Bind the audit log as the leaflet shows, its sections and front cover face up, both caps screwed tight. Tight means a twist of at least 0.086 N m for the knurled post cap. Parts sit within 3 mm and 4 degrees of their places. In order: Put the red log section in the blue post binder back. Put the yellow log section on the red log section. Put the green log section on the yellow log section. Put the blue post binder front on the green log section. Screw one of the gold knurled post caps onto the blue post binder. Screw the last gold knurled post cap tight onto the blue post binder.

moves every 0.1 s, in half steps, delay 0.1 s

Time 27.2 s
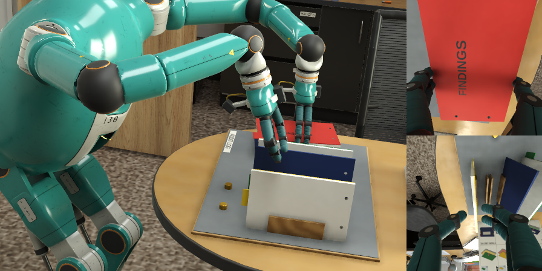C524 R548648566536593494518500598025t500478645i512521647m488520646e461608534 L577680671500600500502500600126t500576645i512424645m488424645e545613738

R500500500
Lm500530507
R500502500
R504510501 L500504500
R508520499 L500508500498502501500
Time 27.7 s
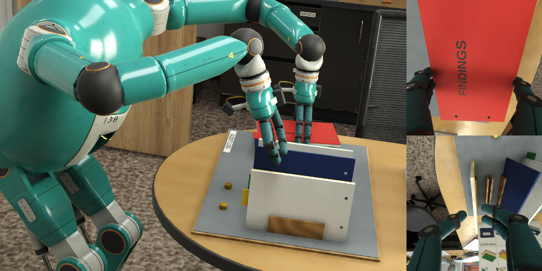C524 R549650566536593494518500598025t500478645i512521647m488520646e462608534 L577681671500600500503500600126t500576645i512424645m488424645e545613738

R516536497499500498500 L502510499498504501500
R522548495 L502508499497504499500
R522550495 L500508500
R520546496t500504500i500496500m500497500 L498508501
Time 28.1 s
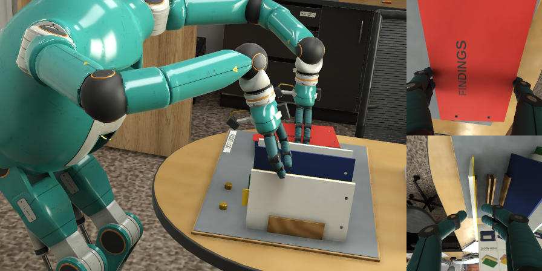C524 R553659565537593494518500598025t500478645i512521647m488520646e464613535 L577683671501600499505501600126t500576645i512424645m488424645e545614739

R514538498t500505500i500495500m500496500
R510530497i500495500 L501502497
R504516501t500505500i500495500m500496500 L504502499
R500508500t500505500i500495500m500496500 L503502501
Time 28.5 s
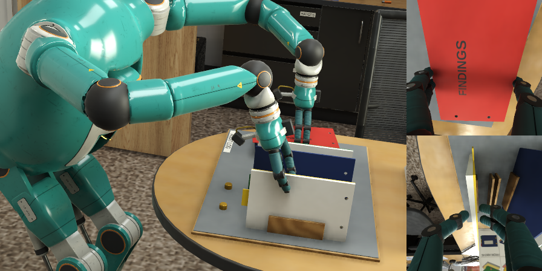C524 R555664565537593494518500598016t500483645i512516647m488517646e465616536 L578683671501600499505501600126t500576645i512424645m488424645e545615739

R500502500t500505500i500495500m500496500 L499502504
Rt500505500i500495500m500496500
Rt500505500i500495500m500496500 L498502501
Rt500505500i500495500m500496500 L497506499
